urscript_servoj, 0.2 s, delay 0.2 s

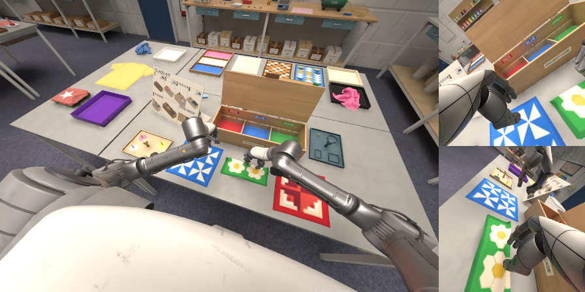R joints 35 34 -62 110 45 -55 0, 519 -12 70, 1 0 -100, 32 95 0, 34, tips 14 26 134, 25 76 136, 6 76 135, -11 76 131. L joints 14 38 -39 127 9 -86 56, 533 219 146, 0 0 -100, -100 -3 0, 30, tips 15 -28 134, 25 -74 135, 7 -74 135, -11 -74 131. Torso joints 855. Base. Head 20 54. Camera 123 26 743, 54 20 -82, 34 -94 0
servoj([0.6061, 0.5897, -1.0873, 1.9114, 0.7873, -0.9633, 0.0076]) # right
rq_move(172) # right
set_thumb([0.014, 0.026, 0.134]) # right
set_index([0.025, 0.076, 0.136]) # right
set_middle([0.006, 0.076, 0.135]) # right
set_ring([-0.011, 0.076, 0.131]) # right
servoj([0.2483, 0.6682, -0.6841, 2.2090, 0.1569, -1.5045, 0.9688]) # left
rq_move(181) # left
set_thumb([0.015, -0.028, 0.134]) # left
set_index([0.025, -0.074, 0.135]) # left
set_middle([0.007, -0.074, 0.135]) # left
set_ring([-0.011, -0.074, 0.131]) # left
set_torso([0.855])
set_base([0.000, 0.000, 0.0000])
set_head([0.3507, 0.9507])

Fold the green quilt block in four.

servoj([0.6998, 0.5686, -1.1760, 1.8171, 1.0223, -0.9010, -0.2854]) # right
servoj([0.2273, 0.7057, -0.6495, 2.2580, 0.1886, -1.5172, 0.9606]) # left
set_thumb([0.015, -0.027, 0.134]) # left
set_middle([0.006, -0.074, 0.135]) # left
set_base([0.000, 0.000, 0.0005])
